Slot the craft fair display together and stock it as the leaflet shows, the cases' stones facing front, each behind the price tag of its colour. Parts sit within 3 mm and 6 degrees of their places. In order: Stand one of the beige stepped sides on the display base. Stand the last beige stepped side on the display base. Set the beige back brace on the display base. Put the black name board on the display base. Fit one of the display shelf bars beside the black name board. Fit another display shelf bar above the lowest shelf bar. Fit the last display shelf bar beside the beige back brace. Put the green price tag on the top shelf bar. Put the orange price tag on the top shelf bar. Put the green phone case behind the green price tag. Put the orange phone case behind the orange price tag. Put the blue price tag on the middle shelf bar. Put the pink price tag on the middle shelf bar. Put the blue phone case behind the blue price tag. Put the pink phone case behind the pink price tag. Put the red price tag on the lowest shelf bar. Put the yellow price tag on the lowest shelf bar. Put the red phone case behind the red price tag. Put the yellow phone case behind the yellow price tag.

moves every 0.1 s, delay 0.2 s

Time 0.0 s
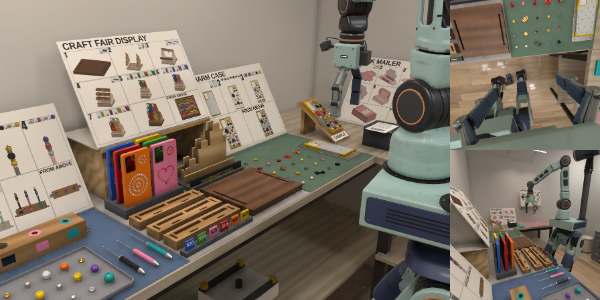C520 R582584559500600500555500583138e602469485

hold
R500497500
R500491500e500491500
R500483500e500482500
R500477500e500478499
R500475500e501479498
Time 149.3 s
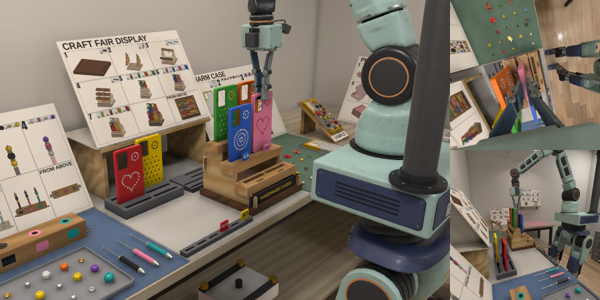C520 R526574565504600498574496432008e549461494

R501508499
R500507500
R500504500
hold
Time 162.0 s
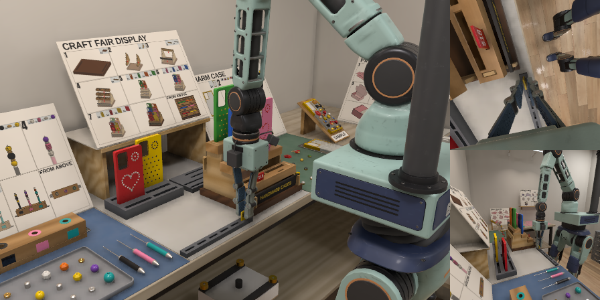C520 R512634511500600502574501433014e523478497

R500500500500500500486
hold
hold
hold
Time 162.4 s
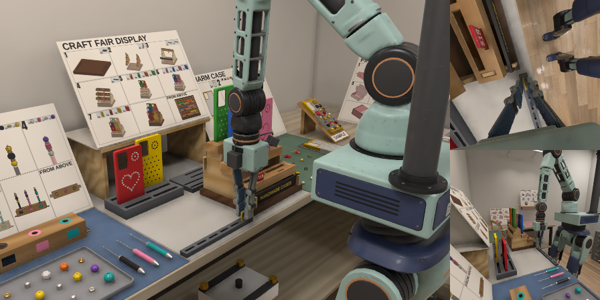C520 R512635511500600502574501433012e523478497

hold
hold
R500499500
R500491500
R501481501
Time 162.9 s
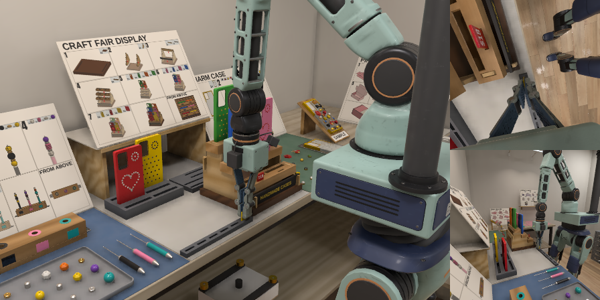C520 R512635511500600502574501433003e523478497

R507474505
R514473511
R518474519
R522476526
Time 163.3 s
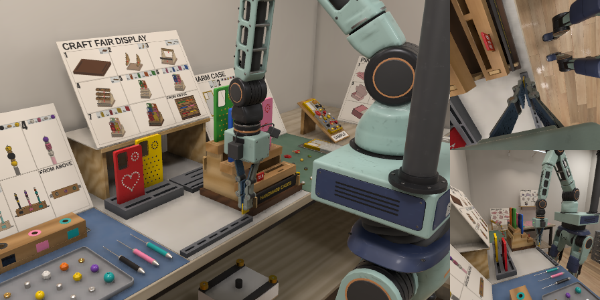C520 R513627512500600502574502433003e528472493

R524479532
R525483537
R525487541e522496517
R524490543499500499500
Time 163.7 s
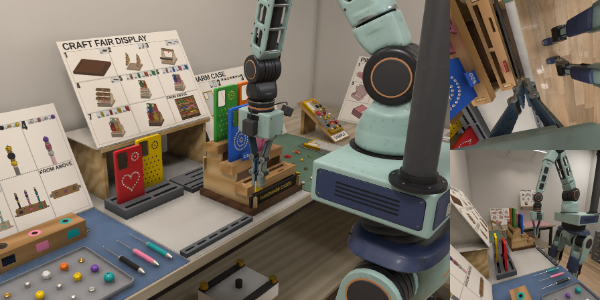C520 R524616524500600502574501433003e542464495

R522493542
R520495540
R517498536
R513502530
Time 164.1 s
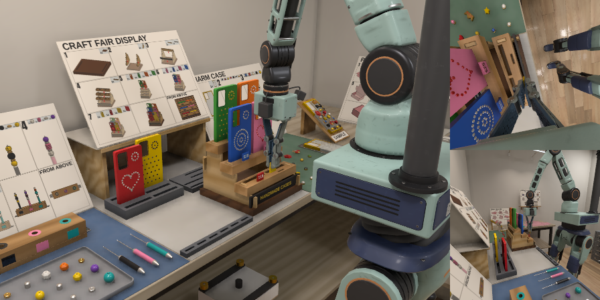C520 R533612540501600500574500433003e549464502

R507506517
R502508505
R500507500
R500505500
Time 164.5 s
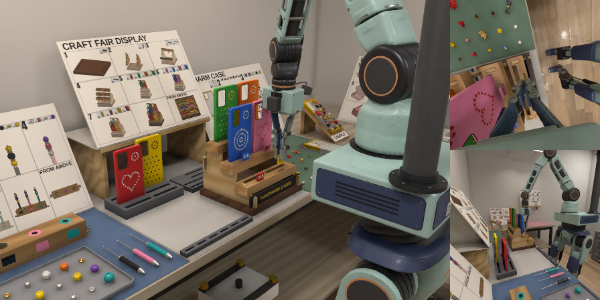C520 R539613552501600500574500433003e551467509

R500503500
hold
hold
hold
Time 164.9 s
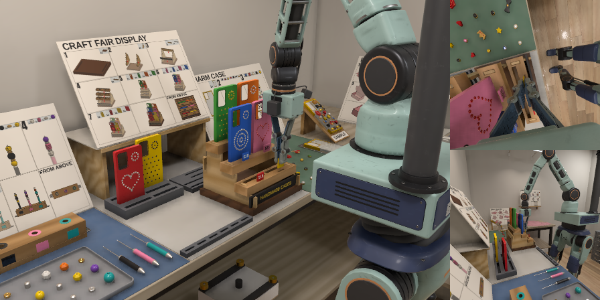C520 R539615553501600501574500433003e550468510

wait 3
R500501500500500499500
R501502500501501499500
R501503500
R500504499
R500504500
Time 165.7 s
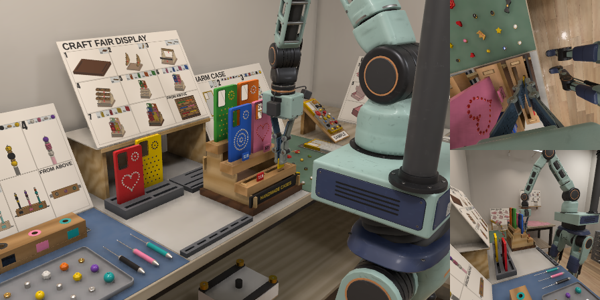C520 R539615553502600501574500432003e549468510

R500503500
R500504500
R500506500
R500507500
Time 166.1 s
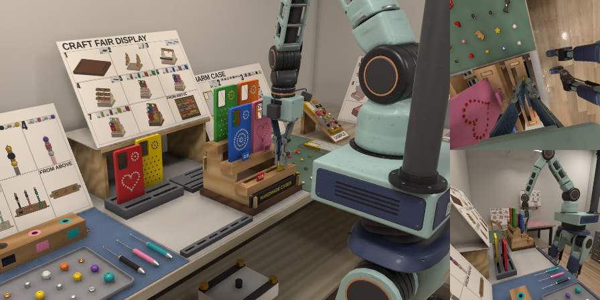C520 R539617552502600502573500432003e549469511

R500507500
hold
hold
R500502500500500500514
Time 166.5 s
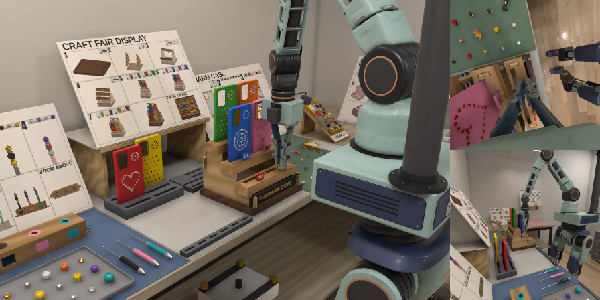C520 R539620552502600502573500432003e548471513

R500502500500500500508
hold
hold
R500497500
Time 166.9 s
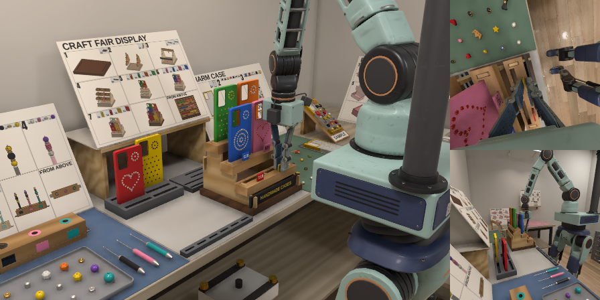C520 R539620552502600502574500432014e548471513

R500486500
R498474499
R492473490
R484477481
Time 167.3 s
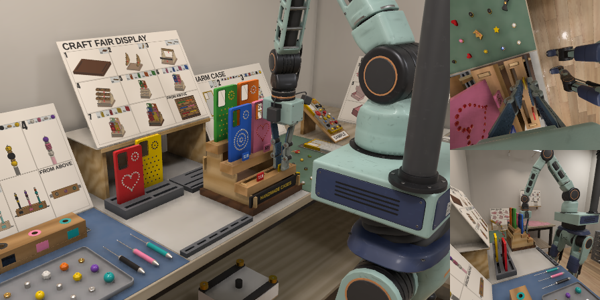C520 R539618552502600502573500432014e548470512

R476482474500500499500
R471485469
R467487468
R463488467
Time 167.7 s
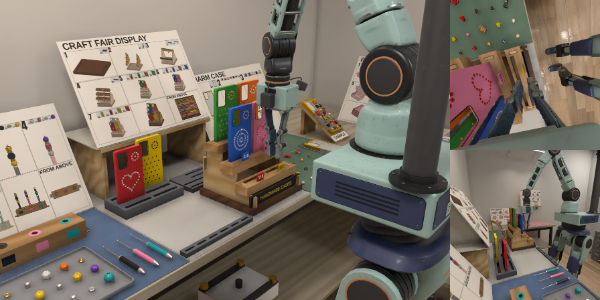C520 R533607545502600502573500432014e549463500

R460489469
R457490473499500500504
R454490481499500501500
R451491487
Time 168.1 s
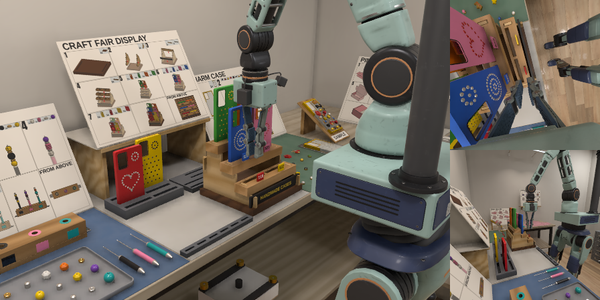C520 R517602531502600503573500432014e545460488

R448491493
R446491497
R446492501
R446492503499499501500
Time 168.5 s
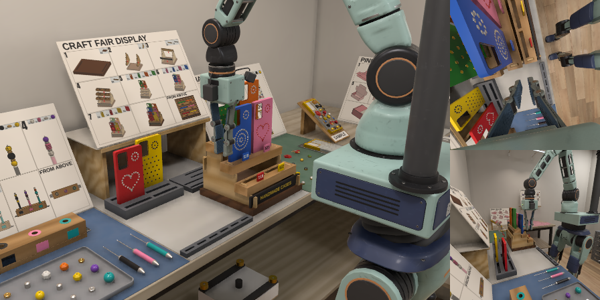C520 R496597525502600502573500432018e538463484

R446492505
R446492507
R447493507
R448494508500500502500
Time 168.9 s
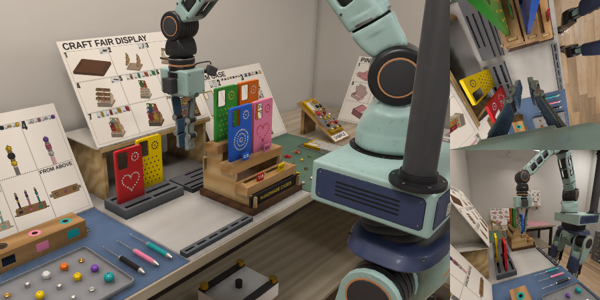C520 R472594527502600501574499433018e527470485

R451495508
R455496508
R461499506
R470502505
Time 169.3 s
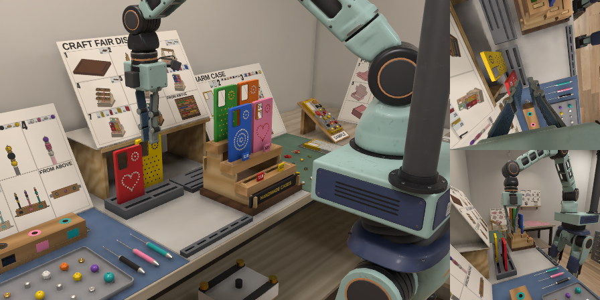C520 R450591530502600501574500433018e515481487

R483505503
R494508501
R499508500
R500505500
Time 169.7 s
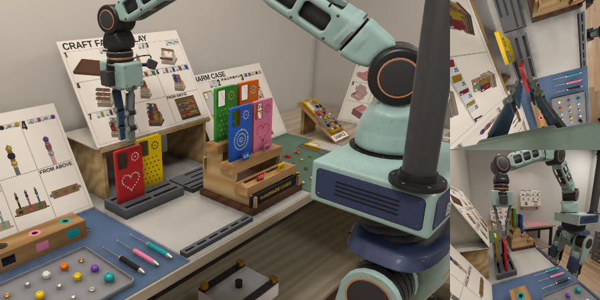C520 R437592532501600501574500433018e508492490

hold
hold
hold
R501503501
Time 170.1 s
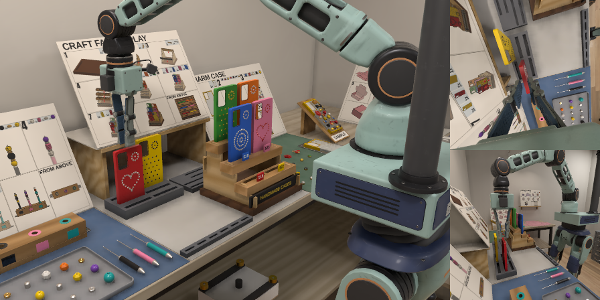C520 R437594532501600501574501433018e508493490

R501507501
R501511500
R500512500
R500512500
R500511500
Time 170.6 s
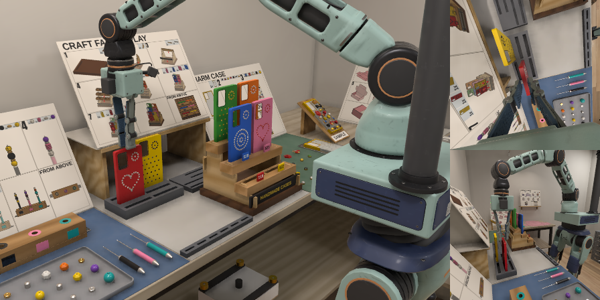C520 R437597532501600501574500433018e507494491

R500508500
R500505500
hold
hold
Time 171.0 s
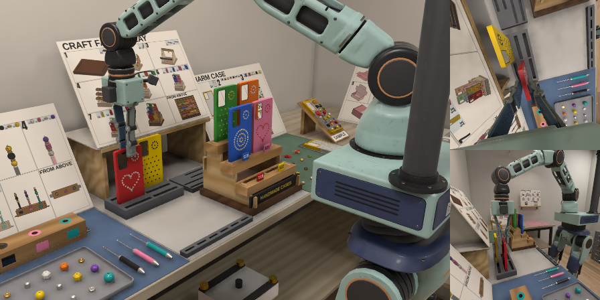C520 R437601532501600501574500433018e506495491

R500500500500500500482
hold
hold
hold
